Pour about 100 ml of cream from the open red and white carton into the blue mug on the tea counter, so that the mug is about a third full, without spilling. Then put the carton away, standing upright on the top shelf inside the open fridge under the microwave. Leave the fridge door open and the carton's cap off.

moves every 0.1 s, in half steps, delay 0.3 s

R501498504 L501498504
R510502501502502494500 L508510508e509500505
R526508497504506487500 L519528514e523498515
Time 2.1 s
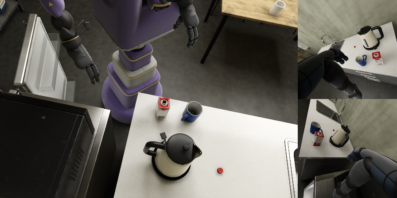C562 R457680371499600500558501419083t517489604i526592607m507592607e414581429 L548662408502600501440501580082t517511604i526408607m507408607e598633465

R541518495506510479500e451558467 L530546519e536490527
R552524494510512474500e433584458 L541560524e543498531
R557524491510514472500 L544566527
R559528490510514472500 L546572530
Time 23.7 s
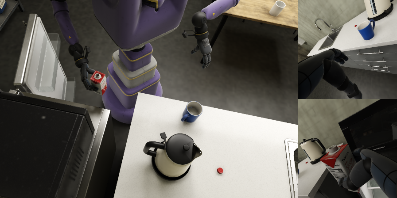C562 R456737393584544468465500407049t516512606i526577606m507577606e400690488 L585722428502600501440500580082t517511604i526408607m507408607e626660497

R404524536499538498500e561504538
R407520531500536500500
R413516526500532500500e526500515
R424514521500528500500
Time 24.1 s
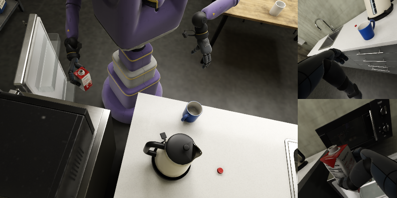C562 R435743400572543446440500420049t516512606i526577606m507577606e419692507 L585722428502600501440501580082t517511604i526408607m507408607e626660497

R436512518500524500500e512502503
R454508514500518500500
R477502508t504527494
hold
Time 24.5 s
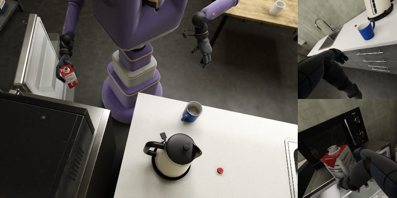C562 R417747405558543431424500435049t516512606i526577607m507577607e426692510 L585722428502600501440501580082t517511604i526408607m507408607e626659497

hold
hold
hold
hold
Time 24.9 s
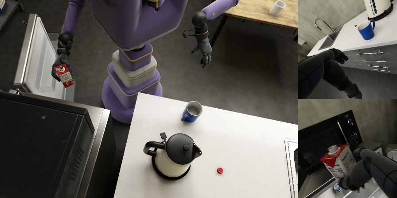C562 R413748406554544428420500440049t517512606i526577607m507577607e427692510 L585722428502600501440501580082t517511604i526408607m507408607e626659497

R501498502
hold
hold
hold
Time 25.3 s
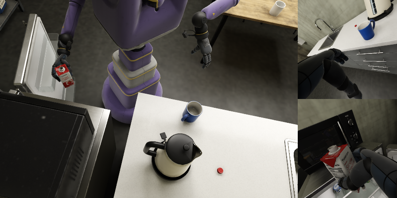C562 R413748406554544428420500440049t517512606i526577607m507577607e427692510 L585722428502600501440501580082t517511604i526408607m507408607e626659497

L499500503
R499504503e494504501 L499504503e500518504
R498512501e491510500 L499512503e500540509
R498520501e491516500 L499520503e500552509
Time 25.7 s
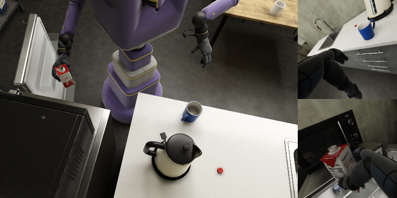C562 R413748406554544428420500440049t517512606i526577607m507577607e427692510 L585722428502600501440501580082t517511604i526408607m507408607e626659497

R501526502e493524499 L498528501e500558509
R501534502e496530500 L499536503e499568507
R499540503e497536497 L499542503e500572509
R499546503e498540495 L501548502e497574508
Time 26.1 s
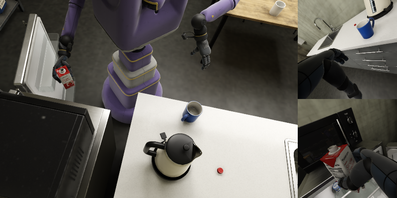C562 R413753406554544428420500440049t517512606i526577607m507577607e425696510 L585727428502600501440500580082t517511604i526408607m507408607e626670499

R499550503e499542492 L501552502e497574508
R500548500e499540494 L499548503e496570506
R500538500e498534496 L498538501e499558503
R499534503e499532498 L498536501e500554500
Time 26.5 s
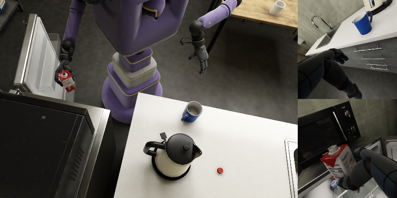C562 R413764406554544428420500440049t517512606i526577607m507577607e425705509 L585738428502600501440500580082t517511604i526408607m507408607e625686501

R499538503e499534498 L499538503e501558502
R499540503500502500500e500536496 L499542503e501560502
R499536503e501534497 L501538502e500556500
R499538503e500534496 L499538503e500558500
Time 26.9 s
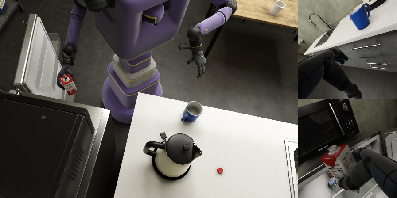C562 R413773406554544428420500440049t517512606i526577607m507577607e425713508 L585747428502600501440500580082t517511604i526408607m507408607e625699501

R499538503e500534496 L499538503500500500500e500558500
R498540501e499536494 L499542503e500558500
R499538503e499534494 L498540501e499558498
R501536502e500534496 L498538501e499556498
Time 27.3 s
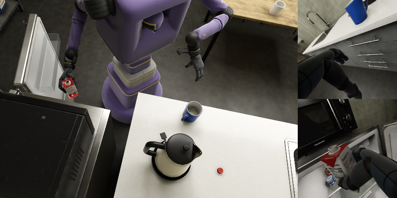C562 R413781406554544428420500441049t517512606i526577607m507577607e425718507 L585755428502600501440500580082t517511604i526408607m507408607e625708501

R499540503e501534493 L499538503e499556498
R498540501e501534493 L499538503e500556500
R498536501e501532493 L501538502e499554498
R501534502e500530496 L500536500e501552497
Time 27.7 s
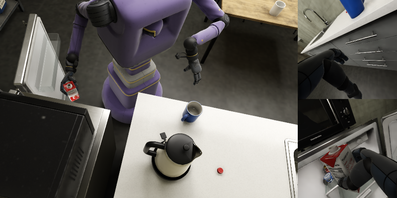C562 R413790406554544428420500440049t517512606i526577607m507577607e425726506 L585764428502600501440500580082t517511604i526408607m507408607e625721501

R499538503e501532493 L499538503e499556498
R498536501e501532493 L499536503e499556498
R500536500e501532493 L501538502e499556498
R501538502e501532493 L498540501e498558496
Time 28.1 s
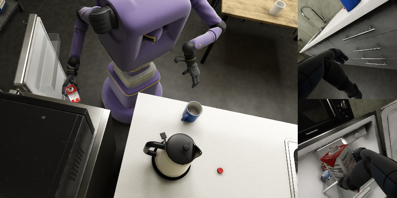C562 R413799406554544428420500440049t517512606i526577607m507577607e425733504 L585773428502600501440500580082t517511604i526408607m507408607e625733501

R499538503e501532493 L498538501e498560496
R499538503e502532490 L501538502e498560496
R499538503e502532490 L499538503e497562497
R499540503e501532488 L499540503e495562498
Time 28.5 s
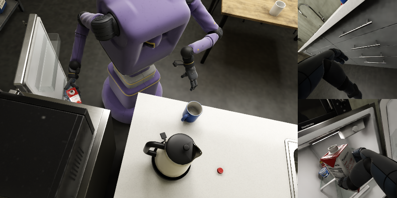C562 R413808406554544428420500440049t517512606i526577607m507577607e425740502 L585781428502600501440500580082t517511604i526408607m507408607e625745501

R498538501e501532488 L498538501e495562498
R500536500e501530488 L498538501e495562498
R500536500e500530489 L499536503e493562499
R499532503e500526489 L501530502e492562497
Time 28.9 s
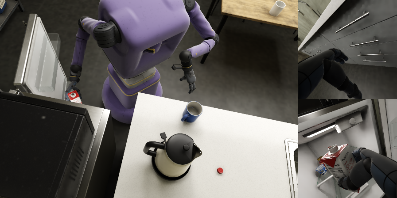C562 R413817406554544428420500441049t517512606i526577607m507577607e425747500 L585790428502600501440500580082t517511604i526408607m507408607e624758500

R499526503e499522492 L499524503e493560494
R501516502e498514495 L499516503e490548498
R500508500 Le486532504
hold
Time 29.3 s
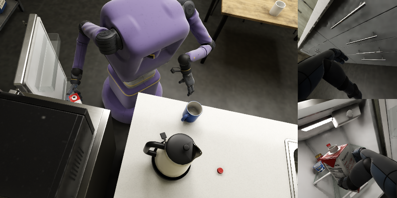C562 R413825406554544428420500440049t517512606i526577607m507577607e425754498 L585798428502600501440500580082t517511604i526408607m507408607e623772500

hold
hold
hold
hold
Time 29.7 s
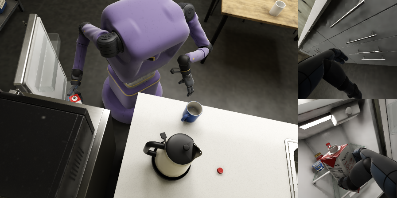C562 R413826406554544428420500441049t517512606i526577607m507577607e425756497 L585799428502600501440501580082t517511604i526408607m507408607e620779500

E569500
hold
hold
hold
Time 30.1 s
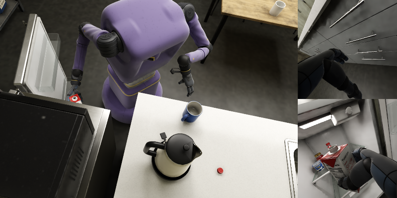C562 R413827406554544428420500440049t517512606i526577607m507577607e425756497 L585800428502600501440500580082t517511604i526408607m507408607e620779500

hold
hold
R489498486500504500500e494508491
R480500467500510500500e493518483
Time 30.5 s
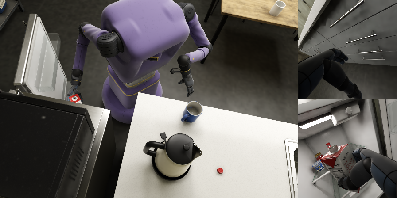C562 R413827406554544428420500440049t517512606i526577607m507577607e425756497 L585800428502600501440500580082t517511604i526408607m507408607e620779500

R470504449500516500500
R464506435500522500500
R460506428498524500500
R458506424498522500500
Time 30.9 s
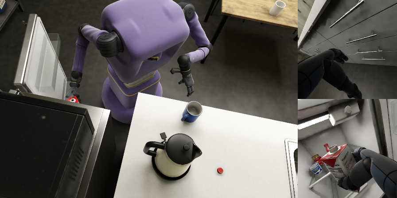C562 R410827401550544425417500445049t517512606i526577607m507577607e424757495 L585800428502600501440500580082t517511604i526408607m507408607e620779500

R458504424500520500500
R460504424500516500500
R463502419500512500500
R466502417500508500500
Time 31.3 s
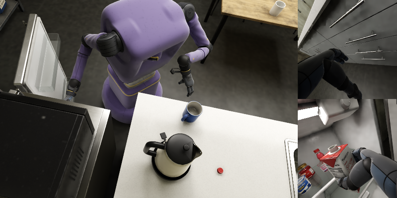C562 R401829384537543418409500459049t517512606i526577607m507577607e428770488 L585800428502600501440500580082t517511604i526408607m507408607e620779500

R468500416
R471498418
R471498422
R472500426
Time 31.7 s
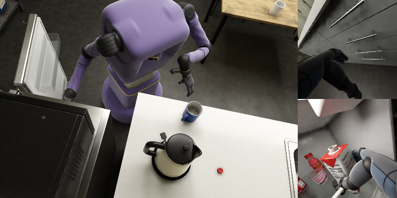C562 R393830366531543415406501466049t517512606i526577607m507577607e428780474 L585800428502600501440500580082t517511604i526408607m507408607e620779500

R478508437
R483514450
R488518468
R495516483
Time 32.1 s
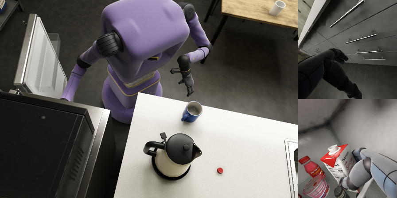C562 R387831349531543415406500466049t517512606i526577607m507577607e423784458 L585800428502600501440500580082t517511604i526408607m507408607e620779500

R499510494
L500498502
R500496502
hold
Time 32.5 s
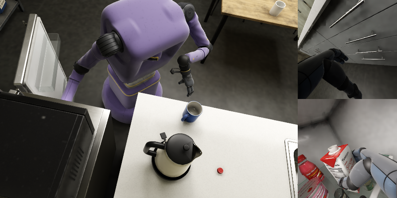C562 R385835342531543415406501466049t517512606i526577607m507577607e420784447 L585800428502600501440500580082t517511604i526408607m507408607e620779500

hold
hold
R500498502
R500504502
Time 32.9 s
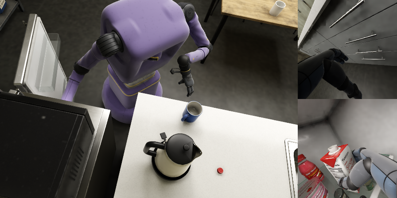C562 R385836342531543415406501466049t517512606i526577607m507577607e420784447 L585800428502600501440500580082t517511604i526408607m507408607e620779500

R500506502
R500506502
R500508502
R500508502
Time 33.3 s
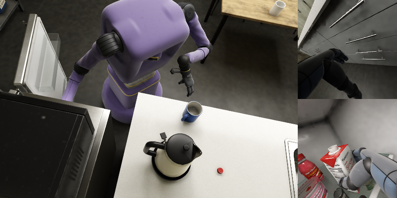C562 R385837342531543415406500466049t517512606i526577607m507577607e421784446 L585800428502600501440500580082t517511604i526408607m507408607e620779500

R500496502t501527494
hold
R498496502
hold
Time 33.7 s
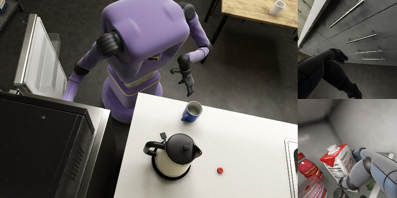C562 R385838342531543415406500466049t518512606i526577606m507577606e420784445 L585800428502600501440500580082t517511604i526408607m507408607e620779500

hold
hold
Rt502522496i500484498m500491499
Rt500509499i500494500m500497500
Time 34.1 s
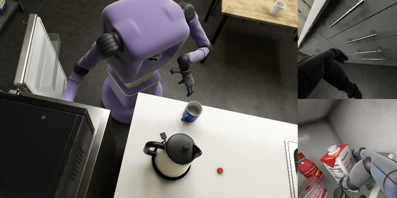C562 R385838342531543415406500466049t517512606i526577606m507577606e420784445 L585800428502600501440500580082t517511604i526408607m507408607e620779500

Rt500499500i500501500m500501500
Rt500497500i500503500m500503500
Rt500496500i500505500m500505500
Rt500481499i500515500m500513500
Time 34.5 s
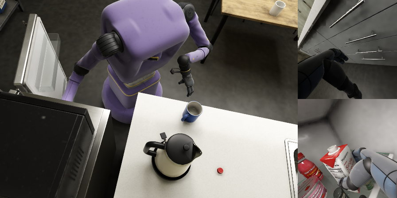C562 R385838342531543415406500466051t517511606i526577607m507577607e420784445 L585800428502600501440500580082t517511604i526408607m507408607e620779500

Rt500483499i500511500m500511500
Rt500489499i500504500m500504500
R501498504i500497500m500497500
R495496517
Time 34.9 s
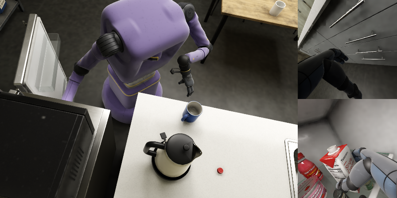C562 R385838342531543415406500466072t517499606i526587607m507587607e420784445 L585800428502600501440500580082t517511604i526408607m507408607e620779500

R490494532
R486492545
R484492556
R489492563
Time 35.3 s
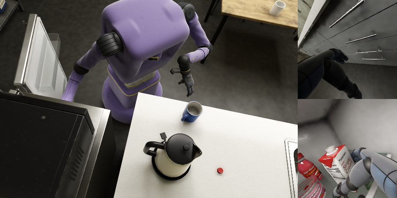C562 R384838344531543415406500466078t517493605i526587607m507587607e420784446 L585800428502600501440500580082t517511604i526408607m507408607e620779500

R500490567
R515488572
R529488578
R539490582
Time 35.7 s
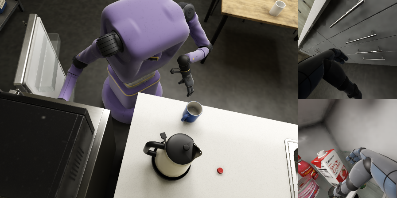C562 R382836356531543415406500466077t517493605i526586607m507586607e418781455 L585800428502600501440500580082t517511604i526408607m507408607e620779500

R544490583
R543490580
R540490574
R534490565
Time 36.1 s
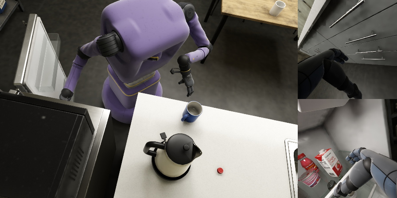C562 R388835373531543415406500466077t517493605i526586607m507586607e423778472 L585800428502600501440500580082t517511604i526408607m507408607e620779500

R528492552
R516496530
R506498511
hold
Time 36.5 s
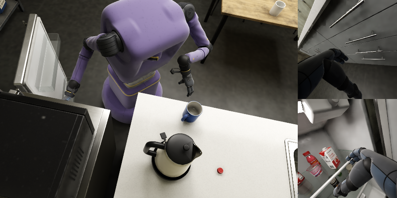C562 R396833388531543415406500466077t517493605i526586607m507586607e430773486 L585800428502600501440500580082t517511604i526408607m507408607e620779500

hold
hold
hold
hold
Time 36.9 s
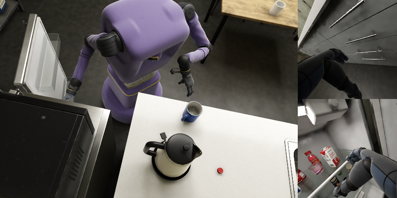C562 R398833391531543415406500466077t517493605i526586607m507586607e432772489 L585800428502600501440500580082t517511604i526408607m507408607e620779500

hold
hold
hold
hold
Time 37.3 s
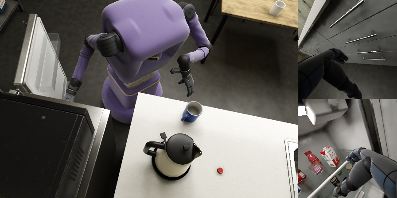C562 R398833391531543415406500466077t517493605i526586607m507586607e432772489 L585800428502600501440500580082t517511604i526408607m507408607e620779500

hold
hold
hold
hold
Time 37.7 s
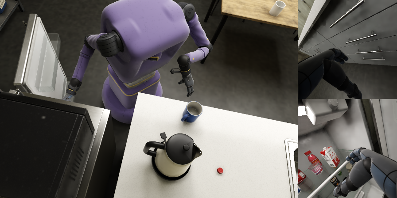C562 R398833391531543415406500466077t517493605i526586607m507586607e432772489 L585800428502600501440500580082t517511604i526408607m507408607e620779500

hold
hold
hold
